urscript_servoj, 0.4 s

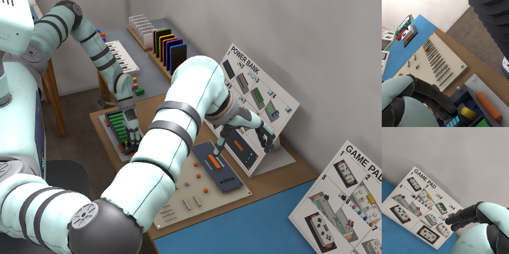R joints 112 80 -77 110 -120 95 -152, 478 -223 489, 0 0 -100, 100 0 0, 81, tips 13 -10 103, 18 89 104, 3 89 105. L joints 62 85 -114 98 -18 31 49, 322 378 30, 0 0 -100, -27 96 0, 22, tips 13 -23 103, 20 -57 105, 5 -57 105. Torso joints 312. Base. Camera 218 -818 1064, 20 75 -63, 97 -24 2
servoj([1.9570, 1.3932, -1.3385, 1.9199, -2.0866, 1.6625, -2.6493]) # right
rq_move(0) # right
set_thumb([0.013, -0.010, 0.103]) # right
set_index([0.018, 0.089, 0.104]) # right
set_middle([0.003, 0.089, 0.105]) # right
servoj([1.0862, 1.4806, -1.9903, 1.7069, -0.3220, 0.5333, 0.8635]) # left
rq_move(187) # left
set_thumb([0.013, -0.023, 0.103]) # left
set_index([0.020, -0.057, 0.105]) # left
set_middle([0.005, -0.057, 0.105]) # left
set_torso([0.312])
set_base([0.000, 0.000, 0.0000])

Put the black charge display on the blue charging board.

servoj([1.9578, 1.3907, -1.3390, 1.9179, -2.0872, 1.6636, -2.6494]) # right
servoj([1.0929, 1.4854, -1.9947, 1.7104, -0.3264, 0.5360, 0.8670]) # left
rq_move(144) # left
set_thumb([0.012, -0.013, 0.105]) # left
set_index([0.020, -0.059, 0.105]) # left
set_middle([0.006, -0.060, 0.106]) # left
